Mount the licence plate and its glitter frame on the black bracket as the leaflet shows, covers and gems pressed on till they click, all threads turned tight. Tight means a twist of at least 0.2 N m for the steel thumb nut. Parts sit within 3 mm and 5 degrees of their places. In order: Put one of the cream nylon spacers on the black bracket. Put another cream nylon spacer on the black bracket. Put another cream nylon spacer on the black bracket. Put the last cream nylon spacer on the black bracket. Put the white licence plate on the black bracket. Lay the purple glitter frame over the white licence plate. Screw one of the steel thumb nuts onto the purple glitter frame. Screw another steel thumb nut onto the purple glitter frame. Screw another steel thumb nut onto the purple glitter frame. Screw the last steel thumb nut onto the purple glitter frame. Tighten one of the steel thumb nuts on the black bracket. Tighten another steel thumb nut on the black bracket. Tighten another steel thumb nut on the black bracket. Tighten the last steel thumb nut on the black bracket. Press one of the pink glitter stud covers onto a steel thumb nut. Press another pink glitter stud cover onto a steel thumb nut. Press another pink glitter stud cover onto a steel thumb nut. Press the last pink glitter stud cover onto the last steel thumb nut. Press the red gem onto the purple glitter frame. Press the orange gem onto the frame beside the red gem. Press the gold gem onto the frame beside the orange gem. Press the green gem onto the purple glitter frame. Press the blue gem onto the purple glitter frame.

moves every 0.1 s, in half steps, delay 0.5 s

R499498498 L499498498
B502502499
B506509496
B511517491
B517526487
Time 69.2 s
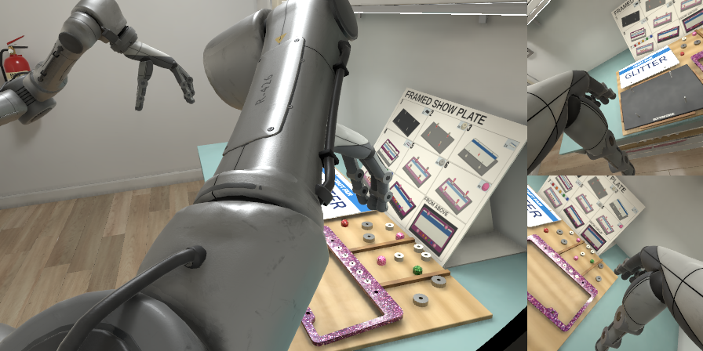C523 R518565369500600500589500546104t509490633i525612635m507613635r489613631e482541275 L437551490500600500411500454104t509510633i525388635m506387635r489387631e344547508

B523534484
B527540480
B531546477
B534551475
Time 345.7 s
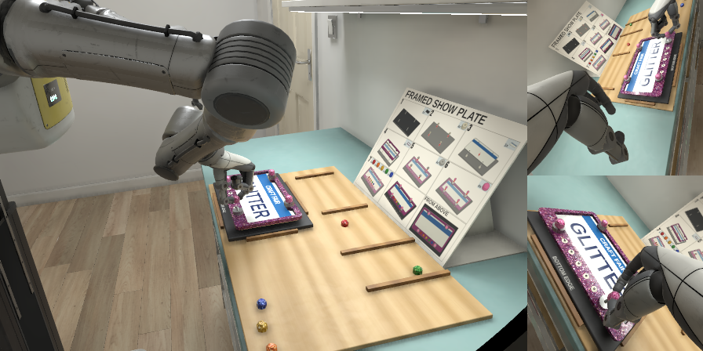C523 R476607464501600501574499567003t518538622i518567623m507548568r488546560e494521374 L451573557500600500416500554018t516473622i517425624m507453580r489457572e350496595

R499504498t499506498
R500504497t499506498
R500504497t499506498
R497502497t499506498
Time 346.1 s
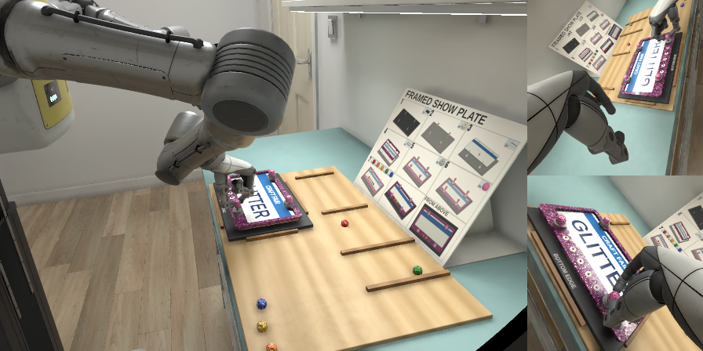C523 R476610465500600500574499568003t518538622i518567623m507548568r488546560e493523374 L451573557500600500416500554018t516473622i517425624m507453580r489457572e350496595

Rt499506498
Rt499506498
Rt499506498
Rt499503499i500497499
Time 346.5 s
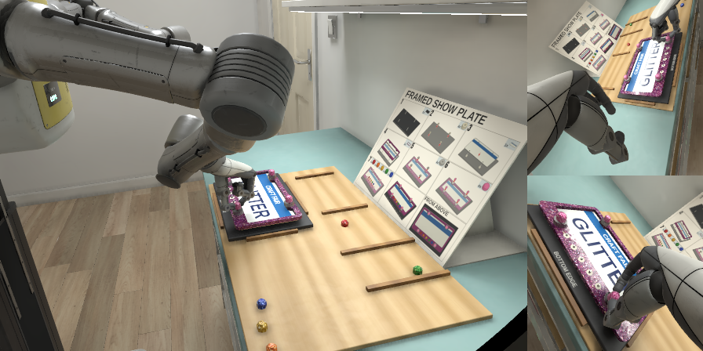C523 R476611465500600500574499567003t518538622i518567623m507548568r488546560e493524374 L451573557500600500416500554018t516473622i517425624m507453580r489457572e350496595

Rt500501500i500499500
Rt500499500i500501500
hold
Rt500499500i500501500
Rt500499500
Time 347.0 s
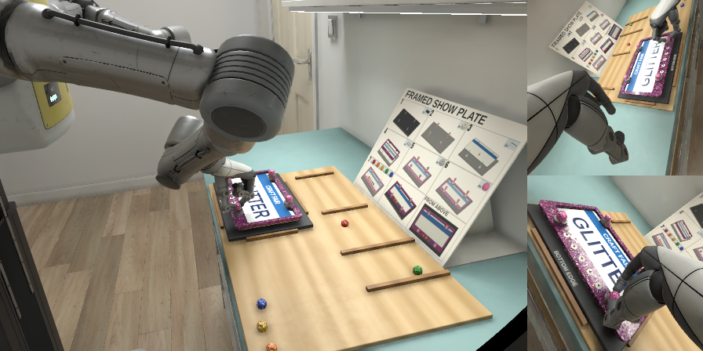C523 R476611465500600501574499567003t518538622i518567623m507548568r488546560e493525374 L451573557500600500416500554018t516473622i517425624m507453580r489457572e350496595

Rt499496500i499504500
hold
Rt499495500m500499502r500499502
Ri500500499m500499506r500499505
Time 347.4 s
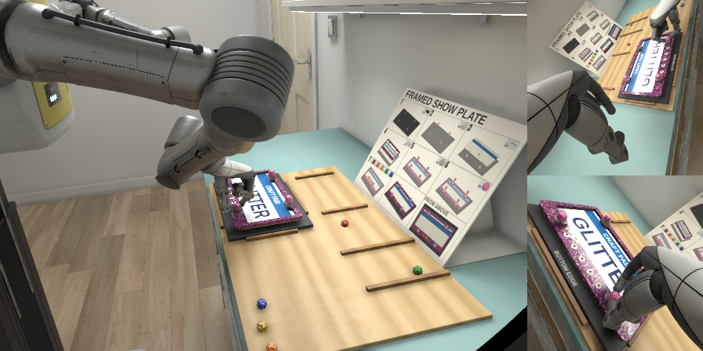C523 R476611465500600501574499567005t517537622i518568624m507548568r488546560e493525374 L451573557500600500416500554018t516473622i517425624m507453580r489457572e350496595

R500496500i500499500m500498508r501497507
R503494500m499499508r501498507
R502484499i500499500m499500506r500499505
R500472497r500500503e506474500
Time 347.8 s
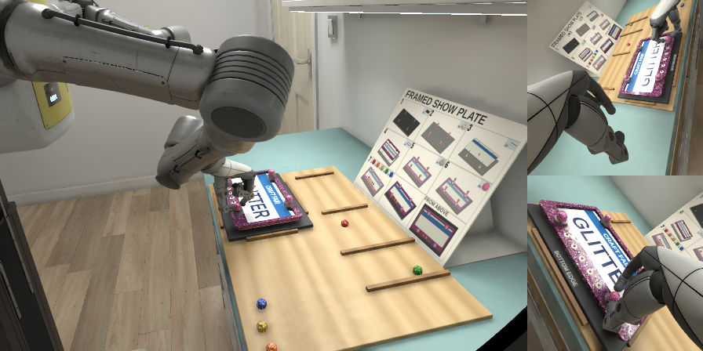C523 R476611465500600501574499567010t517534622i518572624m507548568r488546560e493525374 L451573557500600500416500554018t516473622i517425624m507453580r489457572e350496595

R499474496t501504500i501496500m500501502r500500502
Rt501505500i501495500
R499498498t501505500i501495500
R499502498t501505500i500495500
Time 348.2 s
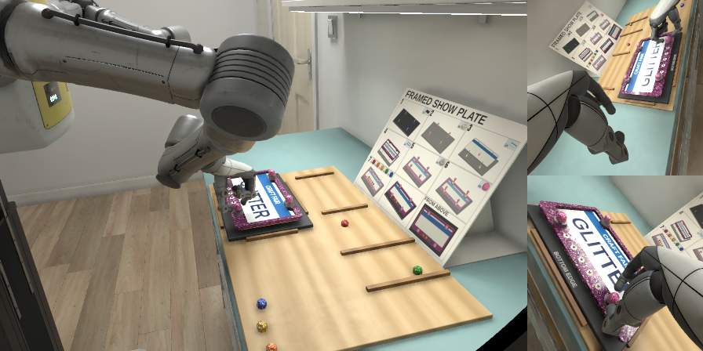C523 R477611465500600501574499567012t516531622i518572624m507546576r489543568e493525374 L451573557500600500416500554018t516473622i517425624m507453580r489457572e350496595

R499502498t501505500i500495500
R500502497498500501500t501505500i500495500
Rt501505500i501495500
R499500498t501505500i501495500
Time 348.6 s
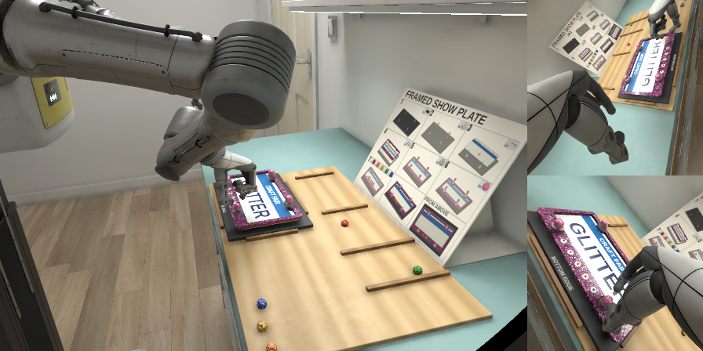C523 R477607465501600501574499567008t517534622i518569624m507547580r489543571e494521374 L451573557500600500416500554018t516473622i517425624m507453580r489457572e350496596

R499504498t501505500i501494500
R497510497t500501500i500499499
R497512497t500505498i500495497m500500499r500500499
R497516497t501510496i501490495m500500497r500500497
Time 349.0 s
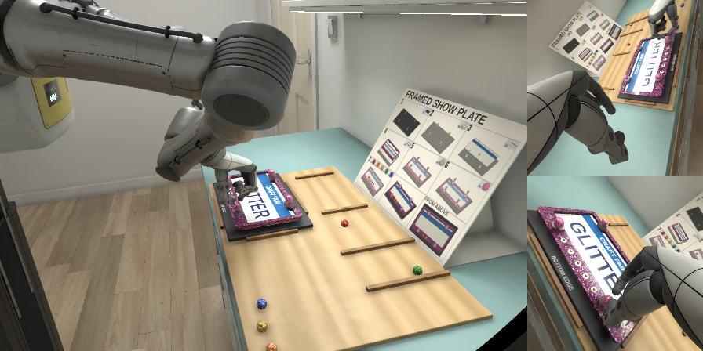C523 R477608465500600500574500567000t518540622i519563624m507547580r489543571e494521374 L451573557500600500416500554018t516473622i517425624m507453580r489457572e350496596

R499518496t502515494i503485493
R498516494t501514495m500500497r500500497
Rt501513495m500500497r500500497
Rt501513495m500500497r500500497
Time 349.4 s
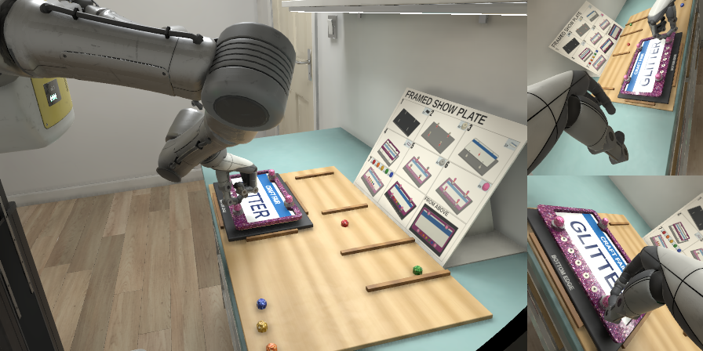C523 R477608465500600500574500568000t519544622i520558624m507547580r489543571e493522374 L451573557500600500416500554018t516473622i517425624m507453580r489457572e350496596

Rt501513495m500500497r500500497
R502502493t500510496i502489495r500500499
R516480491498504501500t499499499i500499498m500500502r500500502e506472498
R543468489500510500500t498487501i499511501m500500506r500500506e506458489
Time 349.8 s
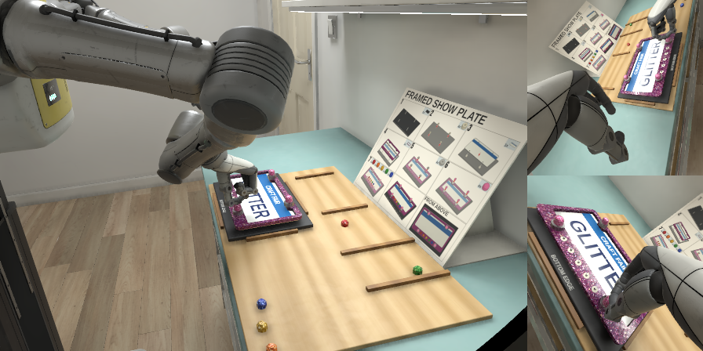C523 R477609465500600500574500567000t519547621i520557622m507547577r489543568e493523374 L450573557500600500416500554018t516473622i517425624m507453580r489457572e350496596

R576474487502512499500t497483501i498515501r500500506e503460479
R597490484500514500500m500499504e500472482
R604500486500516500500m500500502e500480482
R606502484502516499500e499488490
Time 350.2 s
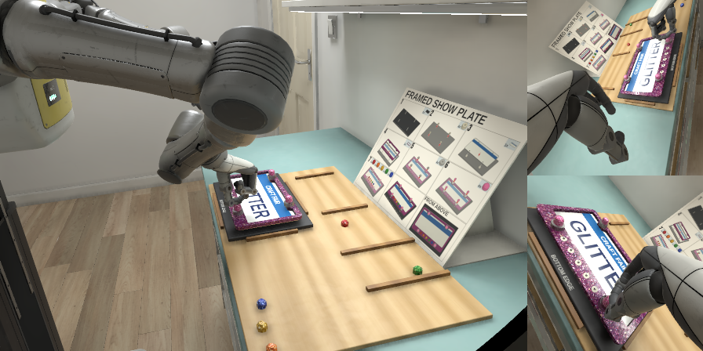C523 R477609465500600500574500568000t519547621i520557623m507547573r489543565e493522374 L451573557500600500416500554018t516473622i517425624m507453580r489457572e350496596

R603502484502516499500e500490497
R603502484500516497500e501490502
R603502484500516497500e502496509
R602510483502518499500e502504511
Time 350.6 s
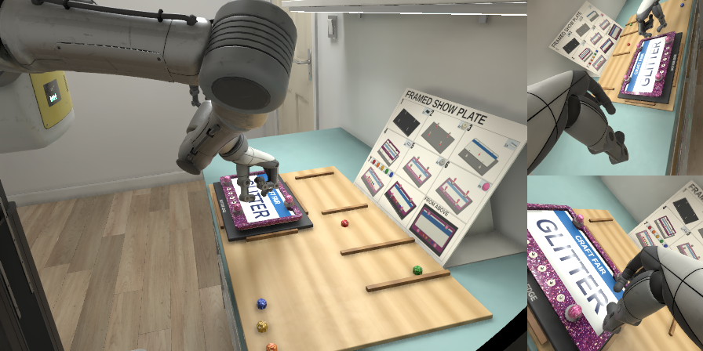C523 R492605463500600500579500561012t517531622i518571624m507547579r489543571e494515370 L451573557500600500416500554018t516473622i517425624m507453580r489457572e350496595

R597520484502518499500e503514521
R579534487500514497500
R546548492500508497500
R517544495500504497500
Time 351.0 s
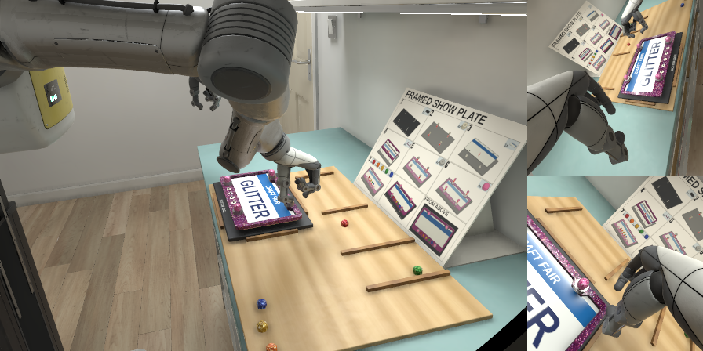C523 R516606460500600500586500551015t516529622i518572624m507547580r489543571e494512369 L451573557500600500416500554018t516473622i517425624m507453580r489457572e350496595

R503522497
hold
hold
hold
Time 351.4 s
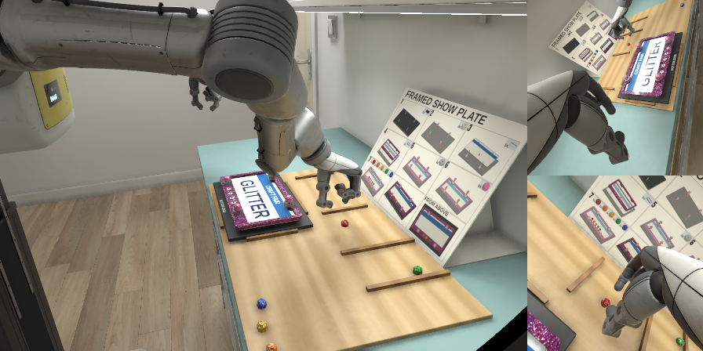C523 R536611457500600500592500540015t516529622i518572624m507547580r489543571e495514372 L451573557500600500416500554018t516473622i517425624m507453580r489457572e350496595

hold
R497510500
R496520498
R496524498
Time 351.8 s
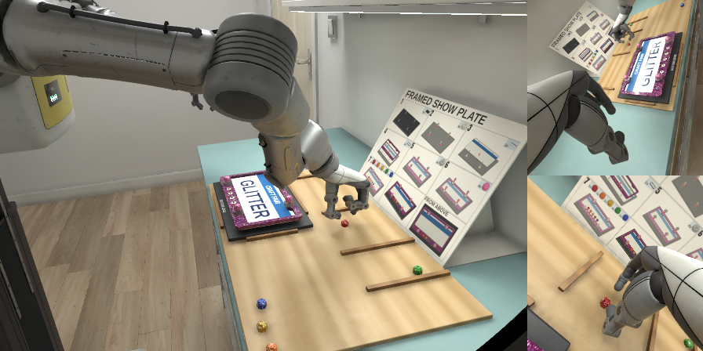C523 R539616457500600500592500539015t516529622i518572624m507547580r489543571e494519373 L451573557500600500416500554018t516473622i517425624m507453580r489457572e350496595

R499524498
R500518497
R499508498
R497502497
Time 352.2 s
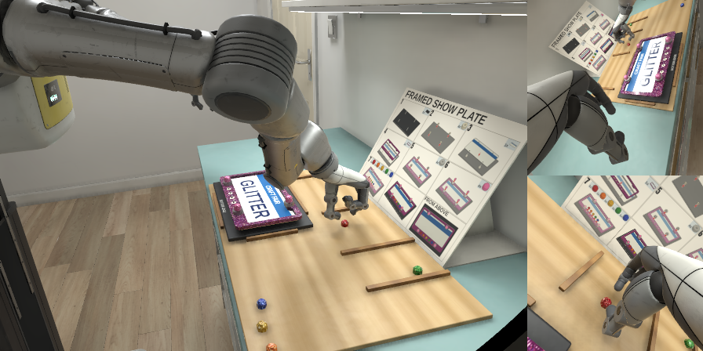C523 R539617457501600500592499539015t516529622i518572624m507547580r489543571e494520374 L451573557500600500416500554018t516473622i517425624m507453580r489457572e350496595

R497502497
hold
Rt500502500i500499500
Rt501505500i501496500
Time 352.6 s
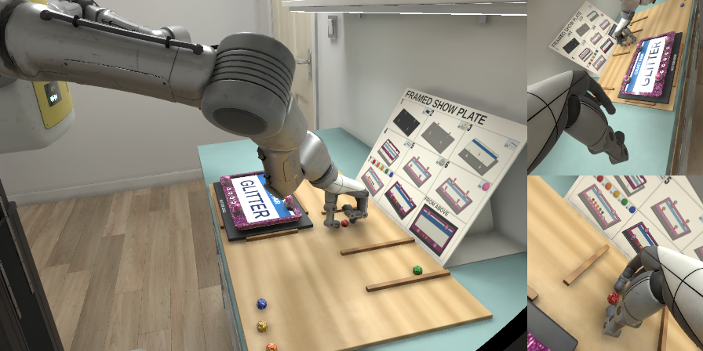C523 R539622457501600500592499539015t516529622i518572624m507547580r489543571e493524374 L451573557500600500416500554018t516473622i517425624m507453580r489457572e350496595

hold
Rt501505500
Rt501505500i500496500
Rt501505500i500496500
Rt501505500i500496500
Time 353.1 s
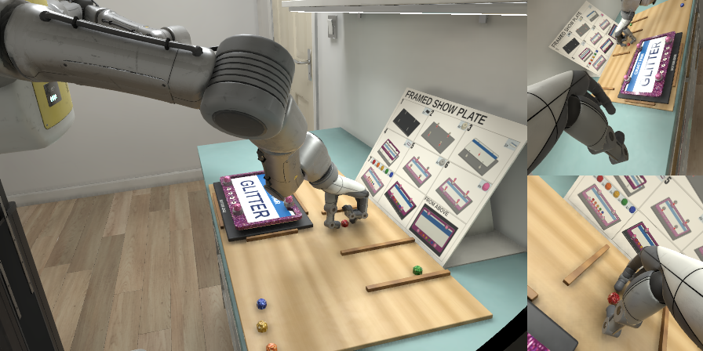C523 R539623457501600500592499539014t516530622i518572623m507547580r489543571e493525374 L451573557500600500416500554018t516473622i517425624m507453580r489457572e350496595

Rt500501500i500499500
Rt500503498i501496498m500500499r500500499
Rt500506497i501493497m500500496r500500497
Rt500506498
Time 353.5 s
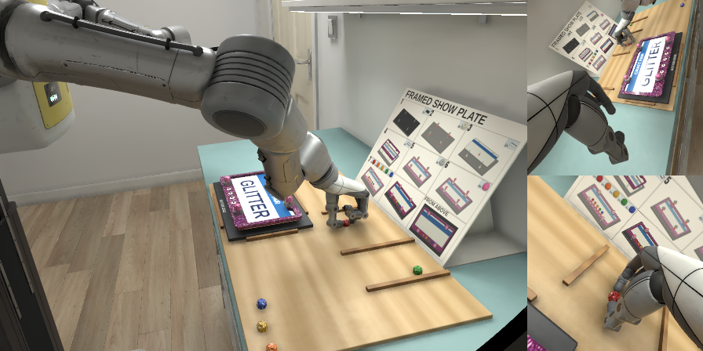C523 R539622457501600500592499539006t517536622i518569623m507547580r489543571e493525374 L451573557500600500416500554018t516473622i517425624m507453580r489457572e350496595

Rt500505499m500500496r500500497
Rt500505499m500500497r500500497
Rt500505498m500500497r500500497
Rt500505498m500500497r500500497
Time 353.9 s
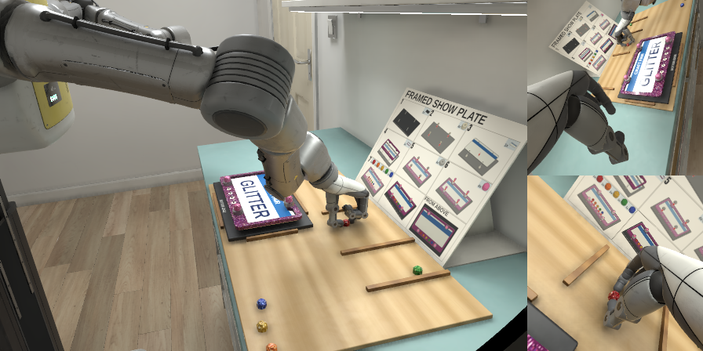C523 R539623457501600500592499539004t518538622i518569623m507547580r489543571e493525374 L451573557500600500416500554018t516473622i517425624m507453580r489457572e350496595

R497500497
R497494497t500505499m500500497r500501497e502492506
R497484497e505482506
R496458501t500505498m500500497r500501498
